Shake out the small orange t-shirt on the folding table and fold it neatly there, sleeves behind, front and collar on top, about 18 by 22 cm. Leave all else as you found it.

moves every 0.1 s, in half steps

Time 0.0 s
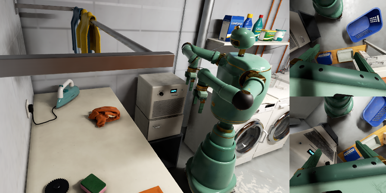C525 R596638600499600499500499400110e596578672 L594642525500600500502500400110e622590458

hold
B501500502
B504498507
R500500500 L500500500 B509496514
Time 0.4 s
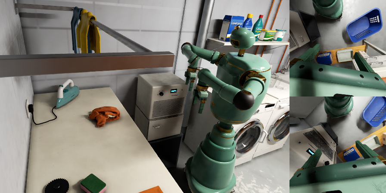C525 R596638599499600499501499400110e595578672 L594642524500600500503500400110e622590457

B513495521
B517494528
B520493533
B523492538
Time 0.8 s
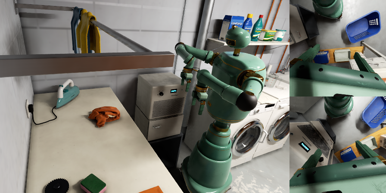C525 R586638594499600499511499401110e581578667 L591642519500600500513500401110e625590455

B525492542
B526491544
B527490545
B528490545
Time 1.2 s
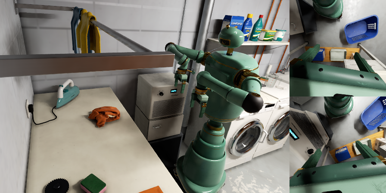C525 R573638585499600499524499403110e559578657 L588642511500600500526500403110e631590453

B527491543
B525492541
B523492538
B520493533
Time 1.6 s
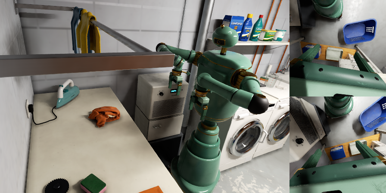C525 R563638575500600499536499407110e539578644 L586642503500600500537500407110e636590451

B516494527
B513495521
B509497514
B504498507
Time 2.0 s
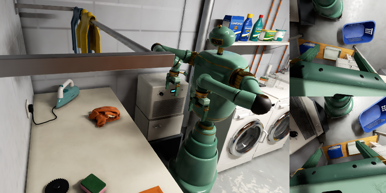C525 R558638570500600499540499409110e529578636 L586642500500600500542500409110e639590450

hold
hold
hold
hold
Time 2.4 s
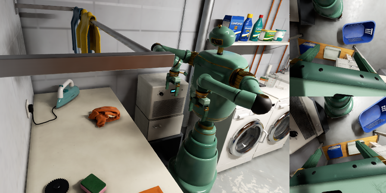C525 R558638570500600499541499409110e529578636 L586642500500600500543500409110e639590450

hold
hold
hold
B501500500
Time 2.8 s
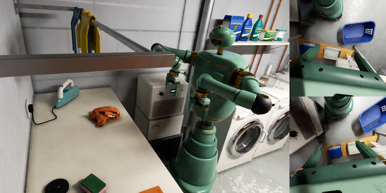C525 R558638570500600499541499409110e529578636 L586642500500600500542500409110e639590450

B502500500
B504500500
B506500500
B508500500
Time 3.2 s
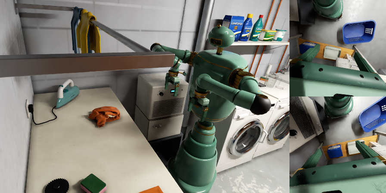C525 R556638569500600499541499409110e527578636 L584642499500600500542500409110e638590449

B510500500
B512500500
B514500500
B515500500
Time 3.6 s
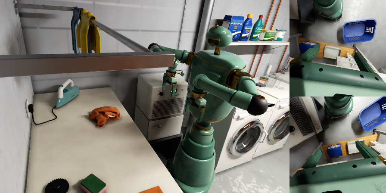C525 R551638567500600499541499409110e523578633 L579642497500600500542500409110e633590447

B517500500
B519500500
B520500500
B521500500
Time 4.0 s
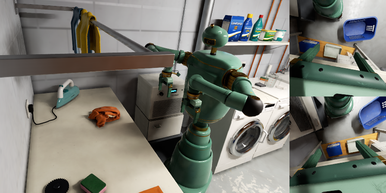C525 R545638564500600499541499409110e516578630 L573642494500600500542500409110e626590444

B523500500
B524500499
B525500499
B527500500
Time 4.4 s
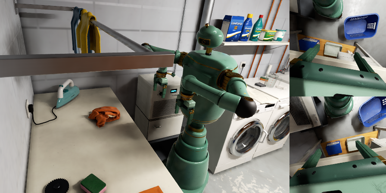C525 R534638559500600499541499409110e506578626 L562642489500600500542500409110e616590440

B528500500
B528500500
B528500500
B529500500
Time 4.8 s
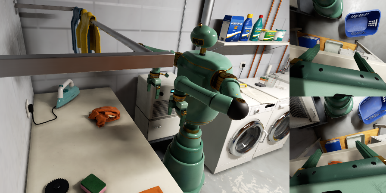C525 R523638554500600499541499409110e495578621 L551642484500600500542500409110e605590434

B530500500
B530500500
B530500499
B530500499
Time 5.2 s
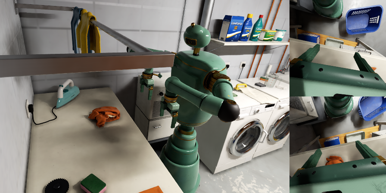C525 R511638548500600499540499409110e483578615 L538642479500600500542500409110e593590429

B530500500
B529500500
B529500500
B529500500
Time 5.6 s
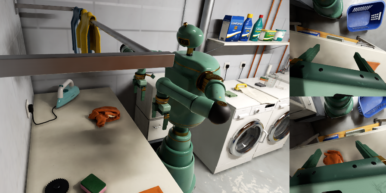C525 R499638543500600499540499409110e471578610 L527642473500600500542500409110e581590424

B528500500
B527500500
B526500500
B525500500
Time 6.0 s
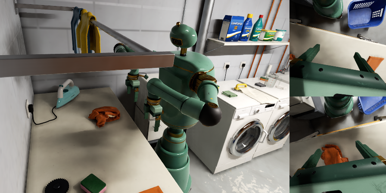C525 R488638538500600499540499409110e461578605 L516642468500600500542500409110e570590419

B525500499
B523500499
B522500500
B520500500
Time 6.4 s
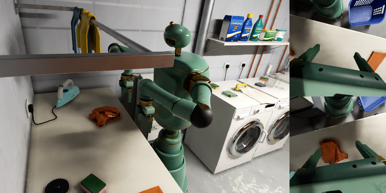C525 R479638534500600499540499409110e451578601 L507642464500600500542500409110e561590414

B518500500
B517500500
B516500500
B514500500
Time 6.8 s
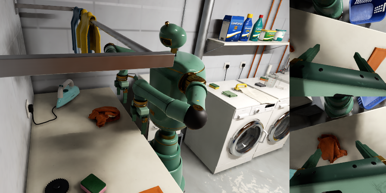C525 R473638531500600499540499409110e444578598 L500642461500600500542500409110e554590411

B512500500
B510500500
B508500500
B506500500
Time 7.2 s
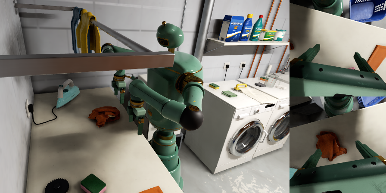C525 R469638530500600499540499409110e440578596 L497642460500600500542500409110e550590409

B504500500
hold
hold
hold
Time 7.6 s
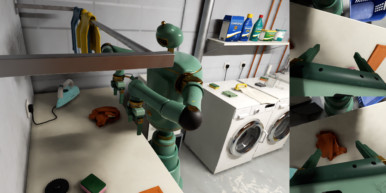C525 R468638529500600499540499409110e439578596 L496642459500600500542500409110e549590409

R492500503500514500500 L493500507500494500500
R482500504500528500500 L484500510500488500496
R477502506500534500500 L482502513500486500500
R479502507500536500500 L482502513500486500500
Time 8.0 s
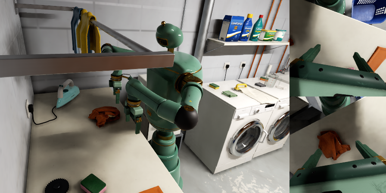C525 R464639530500600499521499402110e439579598 L493642461500600500550500413106e545591410

R480500506500534500500 L482502513500486500500
R479498504500534500500 L483500514500486500496
R479500504500534500500 L483500514500486500500
R480500506500534500500 L483500514500488500500
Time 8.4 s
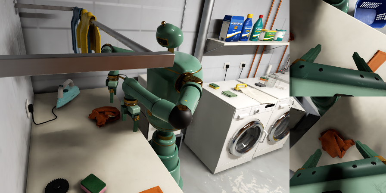C525 R460639531500600499498499400110e439580600 L489642464501600500558499418102e540592412

R480500506500534500500 L482500513500488503500
R479500504500534503500 L482500513500486503496
R479500504500534503500 L482502513500486500500
R477500506500534500500 L482502513500486500500
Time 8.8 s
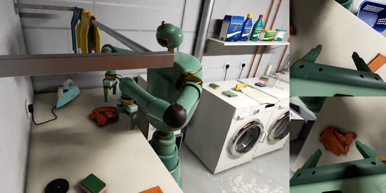C525 R455639532499600500469499405110e439581603 L484643467500600500567500425098e535593414

R477500506500534500500 L482502515500486500500
R479500504500534500500 L482500515500486500497
R479500504500534500500 L482500513500486500507
R480500506500534500500 L482502510500486500500
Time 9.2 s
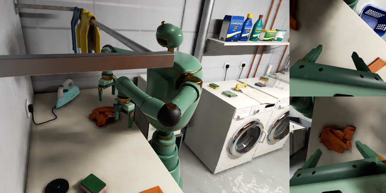C525 R450639533499600500445499416110e439582605 L480643469500600500574499433095e530593416

R479500504500532500500 L482502513500488500500
R479500504500532500500 L480500514501488501496
R479500504500534500500 L482500513501486501500
R479500504500534503500 L483502511500486500500
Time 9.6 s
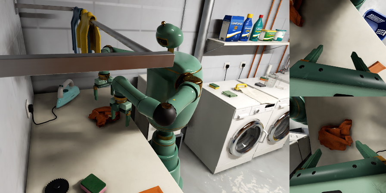C525 R445639533499600500426500433110e439583606 L476644472500600500581500441091e526594419

R480500506500534503500 L482502513499486501500
R480498506500534500500 L482502513499486501496
R479498507500534500500 L482500513500486500500
R477500506500534500500 L482500513500486500500
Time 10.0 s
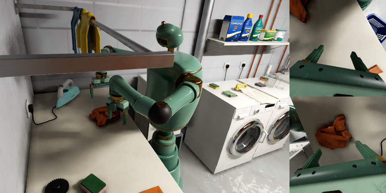C525 R440639535499600501411499454110e439584607 L472644475500600500587499450087e521595422

R479500504500534500500 L483502514500486500500
R480500506500534500500 L484502513500486500496
R479500507500534500500 L483502511501488501500
R477500506500534500500 L482502513501488501500
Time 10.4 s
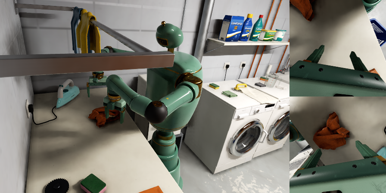C525 R435639536500600501403500476110e440585608 L468645477501600500591499458083e518596424

R477500506500534503500 L480500514500486500500
R477502506500532503500 L480500511499486501496
R479502507500532500500 L482500513499486501500
R480500506500534500500e500514503 L482502513500486500500
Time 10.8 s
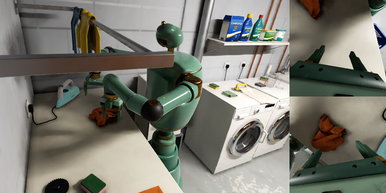C525 R430640537499600501400499505110e440587609 L464645480501600499595499469079e514597428

R480500506500534500500 L482502513500486500500
R479502504500534500500 L482502513501486501496
R477500506500534500500 L482500513501486501500
R480498506500534500500 L482500513500488500500e484510518
